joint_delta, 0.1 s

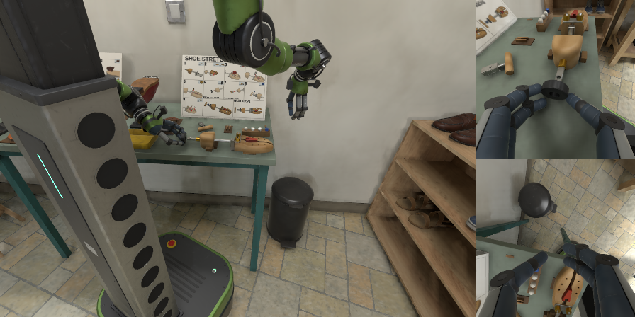R joints 13 8 77 37 -67 110, 546 -267 917, 0 -1 -100, -68 -73 1, 23, tips 0 -21 146, 12 19 146, -12 19 146. L joints 17 -24 76 49 -84 -24, 268 91 826, 55 -56 -62, -79 -59 -16, 32, tips 0 24 145, 12 -29 147, -12 -20 145. Torso joints 833. Base. Camera -292 -503 1265, 72 42 -56, 52 -86 2

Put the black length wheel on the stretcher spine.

R500500500500500500499t500500500i500500500m500500500 L485504497502502504485t500494499i500509498m500499500 B500500500
